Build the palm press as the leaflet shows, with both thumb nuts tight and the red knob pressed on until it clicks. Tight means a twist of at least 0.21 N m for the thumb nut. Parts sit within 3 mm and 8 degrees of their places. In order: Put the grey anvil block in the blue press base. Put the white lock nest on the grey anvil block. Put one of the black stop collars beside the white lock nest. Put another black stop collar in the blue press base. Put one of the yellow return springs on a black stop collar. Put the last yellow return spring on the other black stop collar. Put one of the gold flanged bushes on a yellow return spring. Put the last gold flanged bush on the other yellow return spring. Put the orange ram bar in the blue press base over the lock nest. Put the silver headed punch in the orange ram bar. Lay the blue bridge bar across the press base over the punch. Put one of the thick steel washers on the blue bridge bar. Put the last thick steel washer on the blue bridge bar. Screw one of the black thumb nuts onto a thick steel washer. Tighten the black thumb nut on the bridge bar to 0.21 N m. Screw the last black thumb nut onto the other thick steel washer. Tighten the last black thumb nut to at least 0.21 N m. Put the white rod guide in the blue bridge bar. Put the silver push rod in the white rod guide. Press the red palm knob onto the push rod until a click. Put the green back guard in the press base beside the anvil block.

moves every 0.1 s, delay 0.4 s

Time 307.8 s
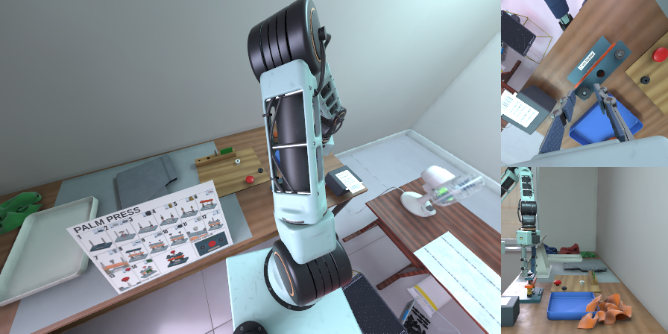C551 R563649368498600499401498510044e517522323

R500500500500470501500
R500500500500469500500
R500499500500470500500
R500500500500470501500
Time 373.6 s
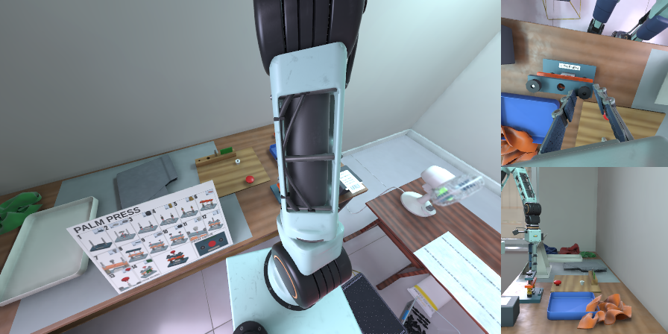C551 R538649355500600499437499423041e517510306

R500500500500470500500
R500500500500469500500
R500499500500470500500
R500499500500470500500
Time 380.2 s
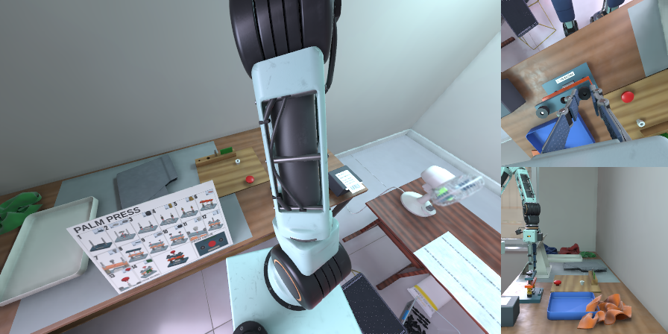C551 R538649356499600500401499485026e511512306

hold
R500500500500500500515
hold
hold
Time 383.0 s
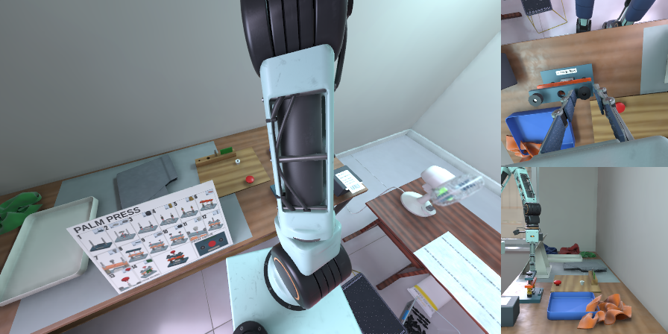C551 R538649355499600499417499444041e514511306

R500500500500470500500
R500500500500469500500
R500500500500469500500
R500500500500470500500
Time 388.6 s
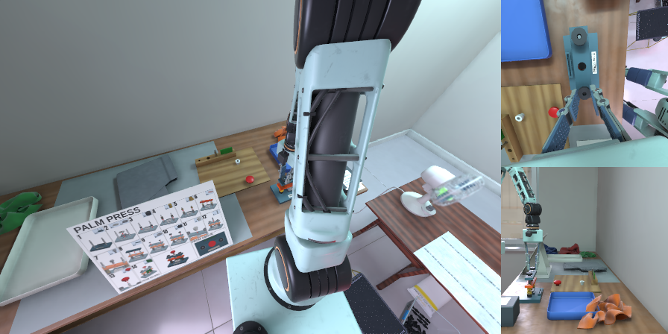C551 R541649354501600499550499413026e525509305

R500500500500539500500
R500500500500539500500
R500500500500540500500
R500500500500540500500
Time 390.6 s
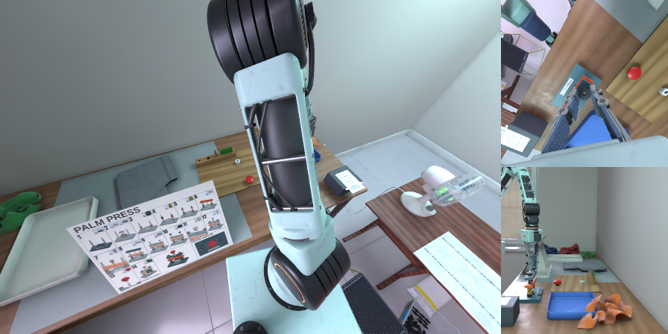C551 R538649357499600500404499529026e506514307

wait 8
R500500500500494500500
R500500500500482500500
R500500500500473500500
R500500500500470500500
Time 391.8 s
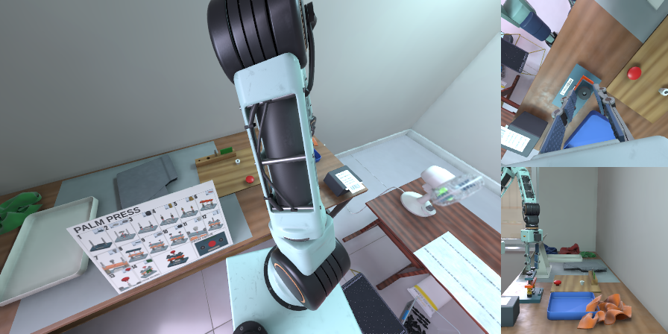C551 R538649357499600500404499529041e506514307

R500500500500469500500
R500500500500470500500
R500500500500470500500
R500500500500469500500
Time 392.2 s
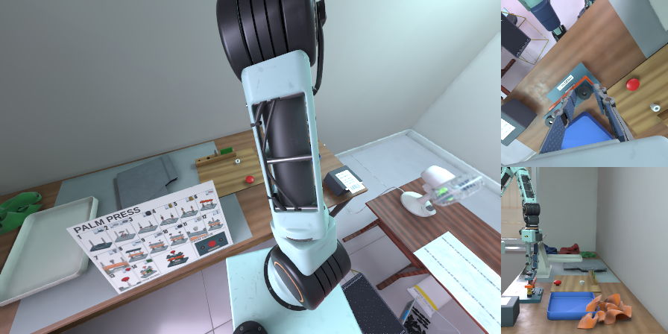C551 R538649357499600500400499500041e509513307

R500500500500469500500
R500500500500470500500
R500500500500469500500
R500500500500470500500
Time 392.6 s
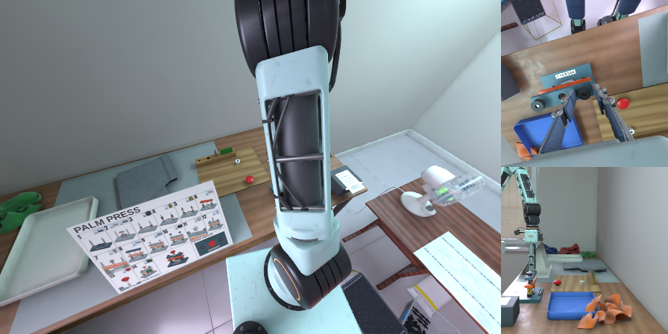C551 R538649355499600500411499455041e513512307

R500500500500470500500
R500500500500470500500
R500500500500469500500
R500500499500470500500
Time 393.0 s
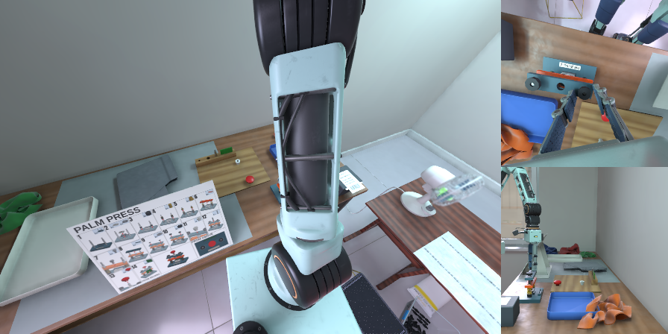C551 R538649354500600499441499419041e517511306

R500500499500470500500
R500500500500470500500
R501500500500469500500
R500499500500469500500
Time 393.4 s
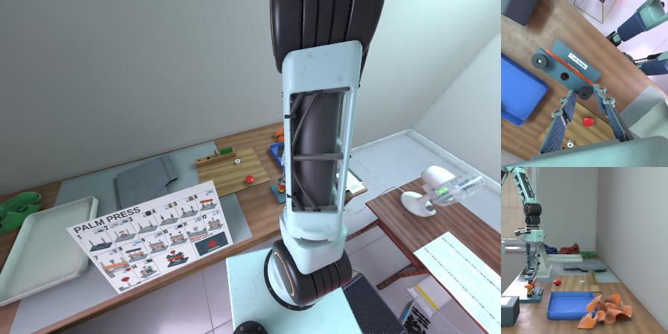C551 R539649354500600499484499401041e520510306

R500499500499470500500
R500500500499470500500
R500501501500470500500
R500500500500470500500
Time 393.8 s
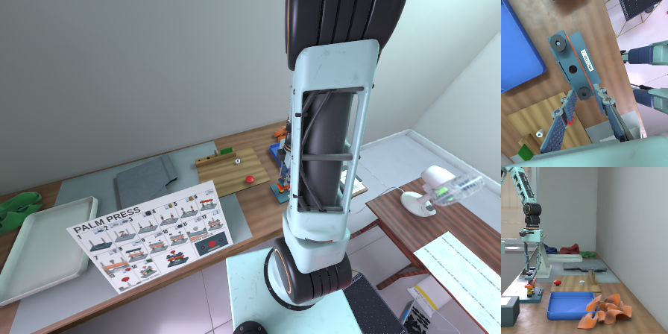C551 R541649353501600499530499405041e523509305

R500500500500470500500
R500500500500470500500
R500500500500469500500
R499500500500476500500
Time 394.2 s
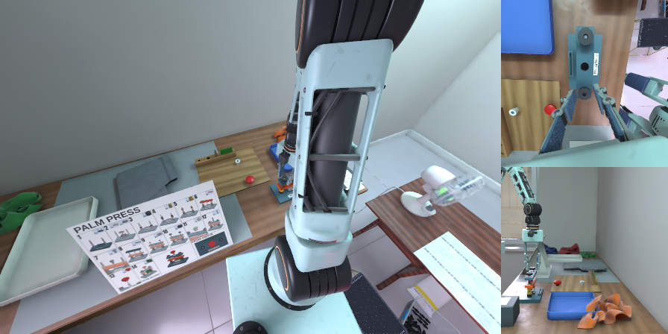C551 R542649354501600499569499428041e526509305

R500500500500488500500
hold
hold
hold
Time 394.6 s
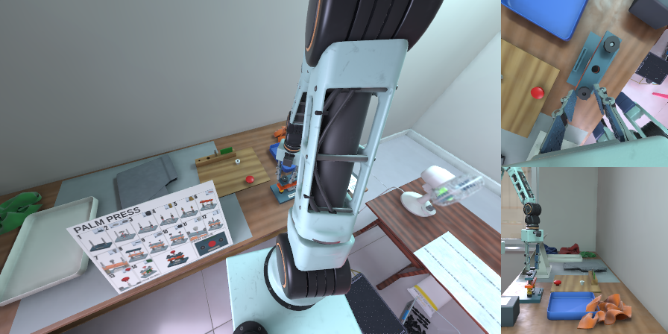C551 R542649355501600500592499461041e529508304

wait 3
R499500500500500500460
hold
R500500500
hold
hold
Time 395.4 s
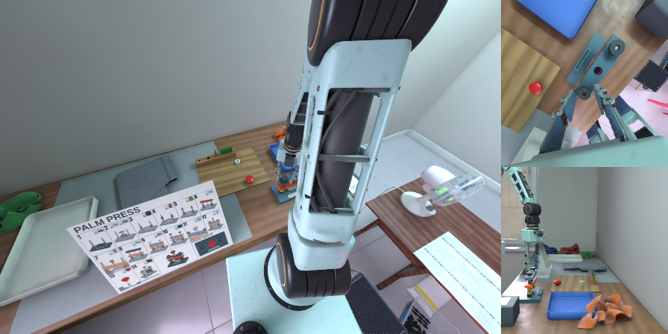C551 R542649355502600500596499471041e530508304

hold
hold
hold
hold
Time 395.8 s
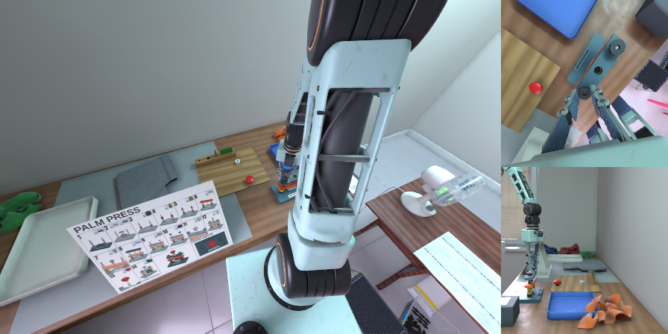C551 R542649355502600500596498471026e530508304

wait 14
R500500500500507500500
R500500501500523500500
R500500501500535500500
R500500501500539500500
R500500500500540500500
R500500500500540500500
R500500500500539500500
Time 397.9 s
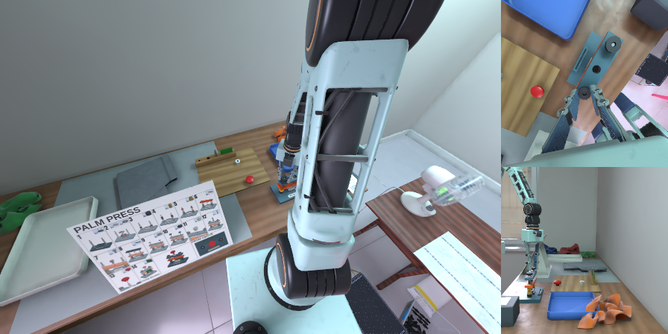C551 R542649355501600500590499457026e529508304

R500500500500540500500
R500500500500539500500
R500500500500539500500
R500500500500539500500
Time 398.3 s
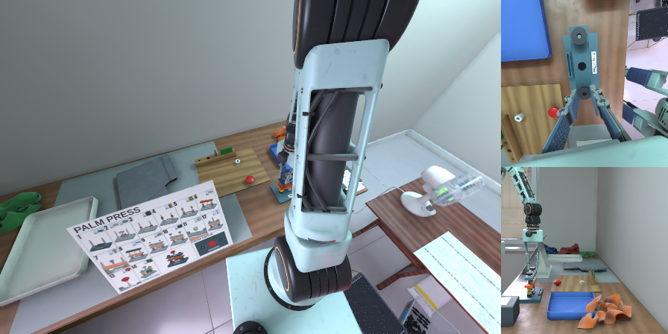C551 R541649354501600499550499414026e525509305

R500500500500539500500
R500500500500539500500
R500500500500539500500
R500500500500540500500
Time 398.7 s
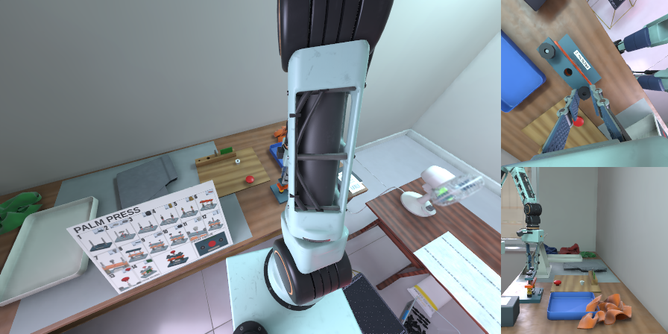C551 R539649354500600499492499400026e521510306

R500500500500539500500
R500500500500539500500
R500500500500539500500
R500500500500540500500
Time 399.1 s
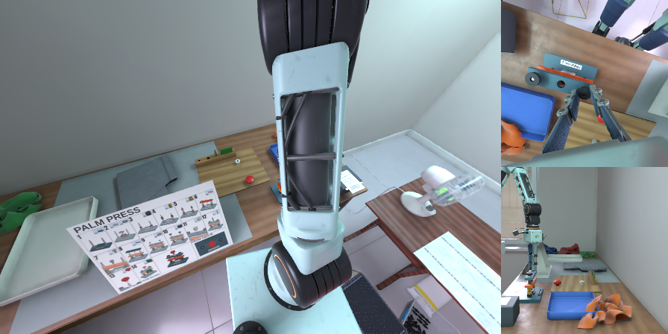C551 R538649354499600499444499417026e517511306

R500500500500539500500
R500500500500539500500
R500500500500532500500
R500500500500516500500
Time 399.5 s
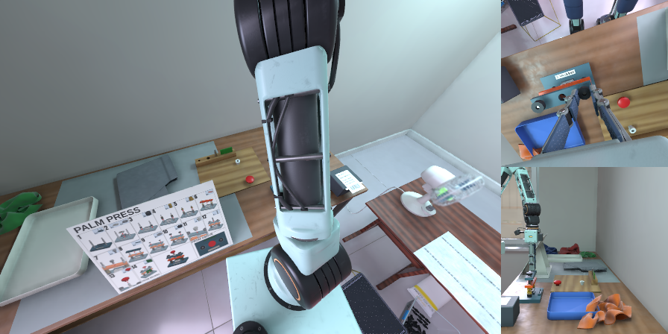C551 R538649356499600500405499470026e512512307

hold
hold
R500500500500500500515
hold
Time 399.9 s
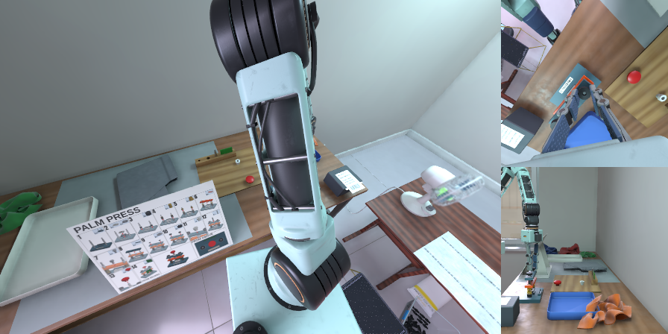C551 R538649357499600500403499525026e507514307

hold
hold
hold
hold
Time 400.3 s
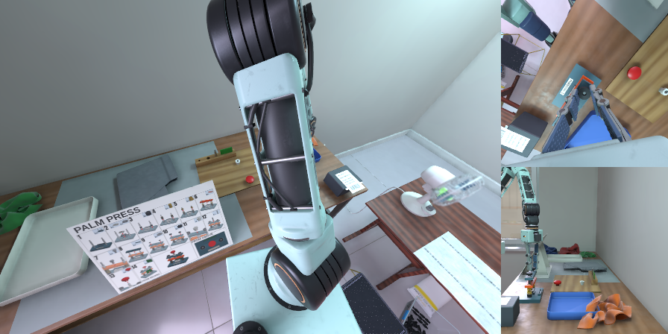C551 R538649357499600501404499529026e506514308

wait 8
R500500500500500500460
hold
hold
hold
hold
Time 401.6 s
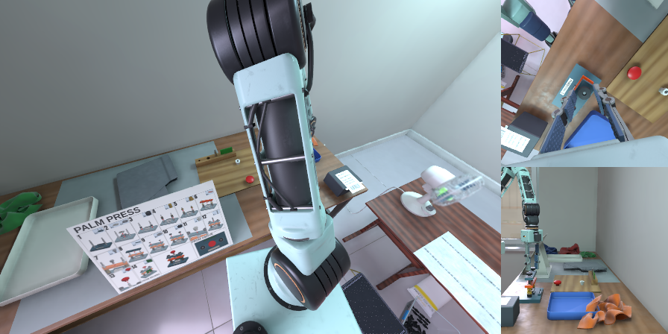C551 R538649357499600501404499529041e506514308

hold
hold
hold
hold
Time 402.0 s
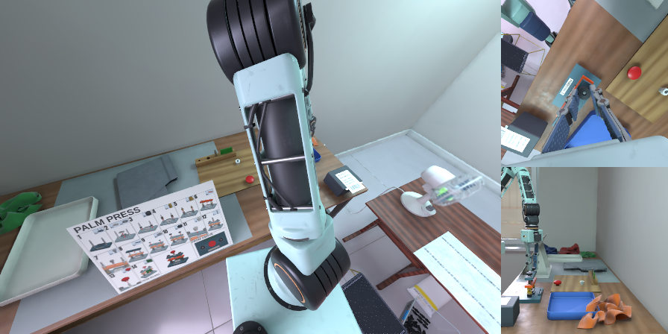C551 R538649357499600501404499529026e506514308

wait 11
R500500500500500500515
hold
hold
hold
hold
hold
hold
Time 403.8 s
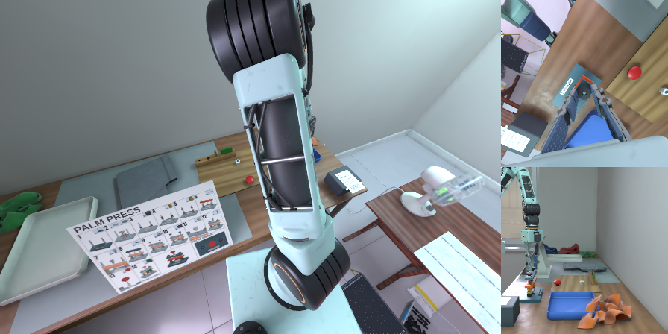C551 R538649357499600500404499529038e506514308

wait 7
R500500500500494500500
R500500500500482500500
R500500500500473500500
R500500500501470500500
R500500500501469500500
R501500500500469500500
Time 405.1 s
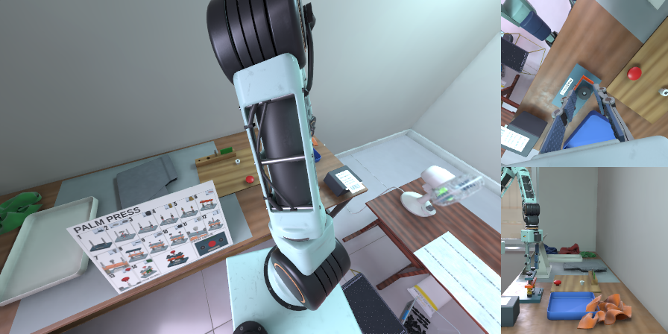C551 R538649357499600500403499526041e506514308

R500500501500469500500
R500500500500470500500
R500500499501470500500
R500500500501470500500
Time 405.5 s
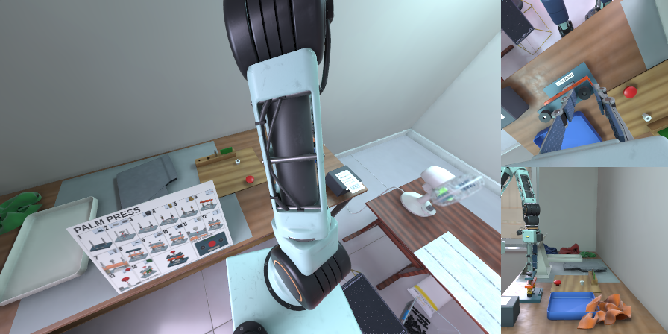C551 R538649356499600501402499483041e511512307

R500499500500469500500
R500499500500469500500
R500500500500469500500
R500500500500470500500
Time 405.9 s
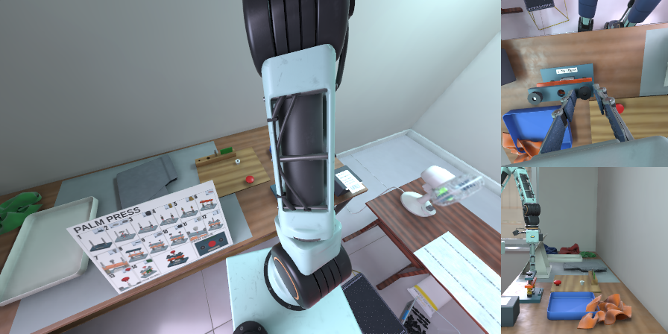C551 R538649355499600501420499441041e515511306

R499500500500470500500
R500500500501470500500
R500500500501469500500
R500500500500469500500
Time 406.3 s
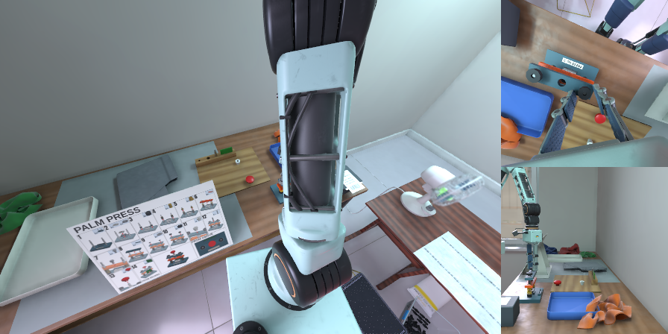C551 R539649354499600500455500411041e519510306

R500500500500470500500
R500500501500471501500
R500500500500470500500
R501500500500469500500
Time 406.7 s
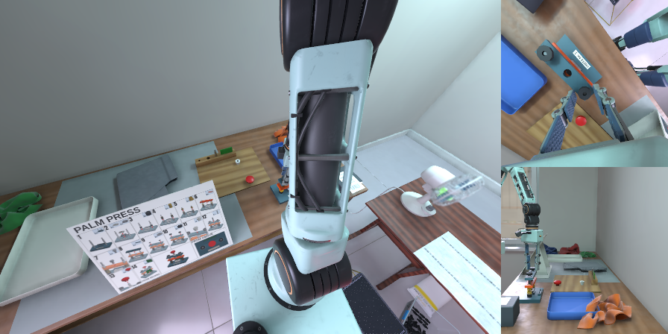C551 R540649354499600501500501400041e523509305

R500500500500470500500
R500500500501470500500
R500500500501469500500
R500500499500469500500
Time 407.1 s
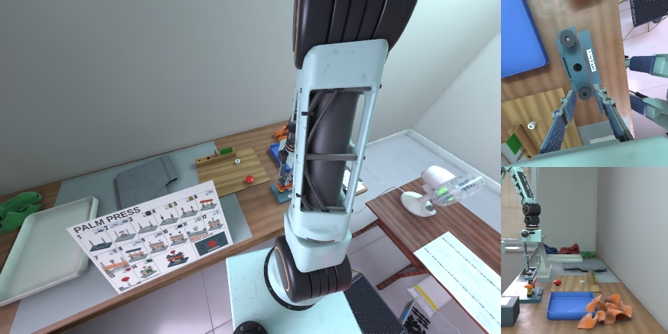C551 R541649354499600500545501411041e526509305

R500500500500470500500
R500500500500476500500
R501500500500487500500
R500500500
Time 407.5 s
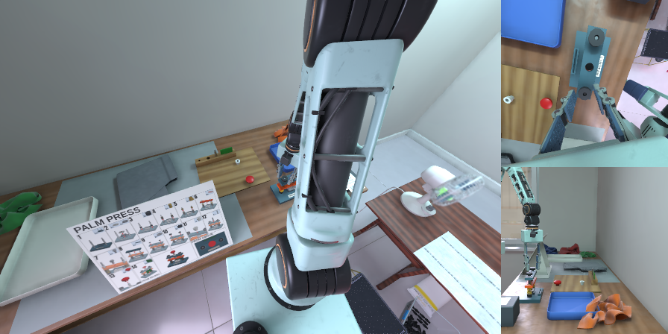C551 R542649355499600500577501436041e529508304

hold
hold
hold
hold
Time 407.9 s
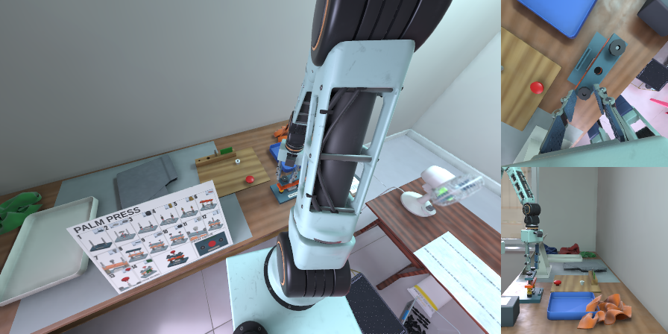C551 R542649355499600500596501471041e531508304

hold
R500500500500500500460
hold
hold
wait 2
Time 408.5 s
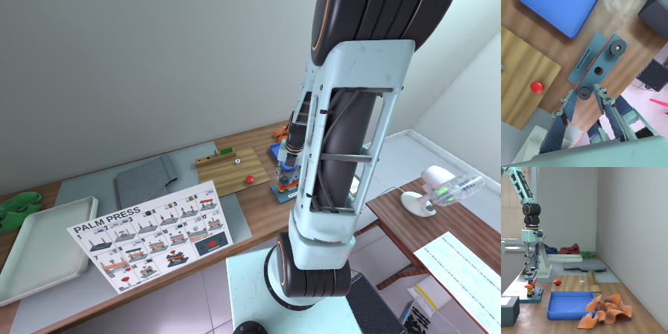C551 R542649355499600500596501471041e531508304

hold
hold
hold
hold
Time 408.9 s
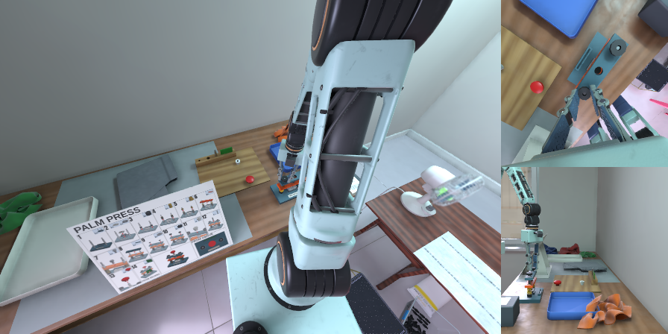C551 R542649355499600500596501471026e531508304

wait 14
R500500500500503500500
R500500500500509500500
R500500500500514500500
R500500500500516500500
R500500500500515500500
R500500500500515500500
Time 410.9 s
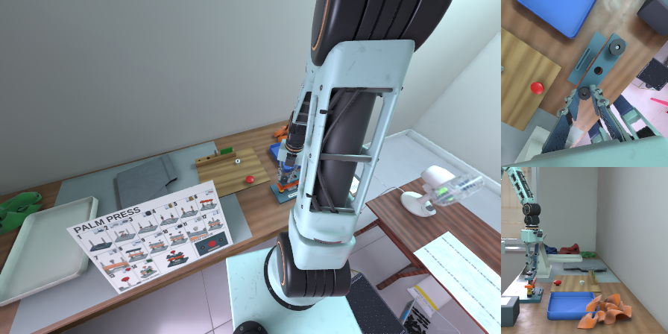C551 R542649355499600500595501468026e531508304

R500500500500516500500
R500500500500515500500
R500500500499515500500
R500500500499516500500
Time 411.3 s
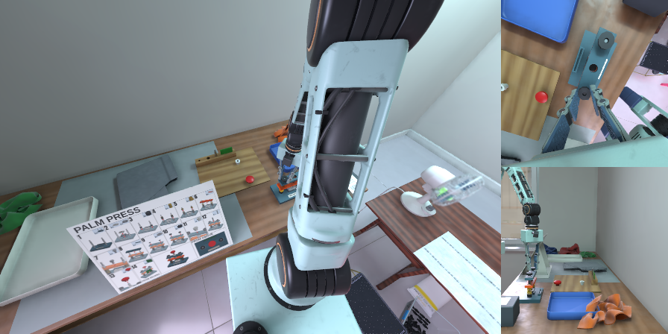C551 R542649355499600500585501447026e530508304

R500500500500515500500
R500500500500515500500
R500500500500515500500
R500500500500515500500
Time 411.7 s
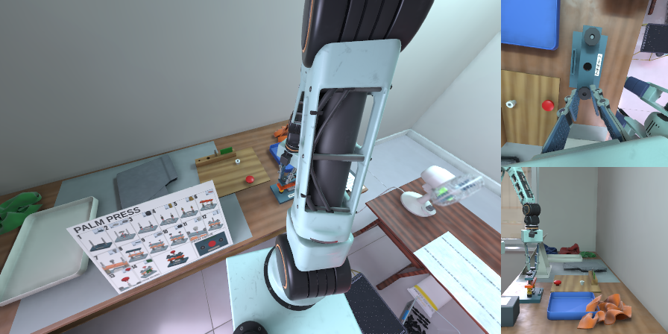C551 R542649354499600500570501429026e528509304

R500500500500516500500
R500500500500516500500
R500500500500515500500
R500500500500515500500
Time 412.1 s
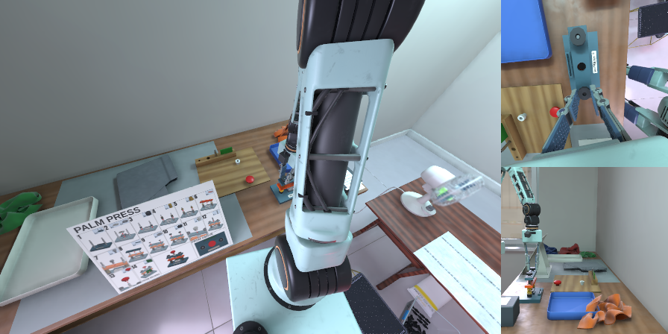C551 R541649354499600500555501416026e527509305

R500500500500513500500
hold
R500500500500502500500
hold
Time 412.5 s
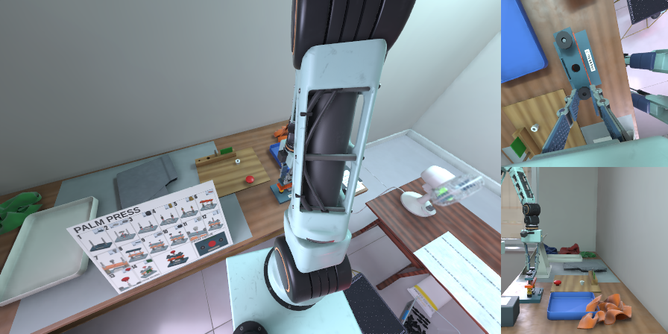C551 R541649354499600500532501405026e525509305

hold
R500500500499507500500
R500500500499521501500
R500500500499533500500
R500500500500536500500
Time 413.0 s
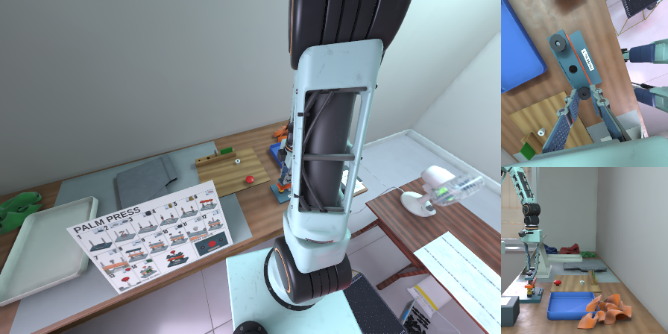C551 R540649354499600500523501403026e524509305

R500500500500537500500
R500500500499537500500
R500500500499532500500
R500500500500523500500
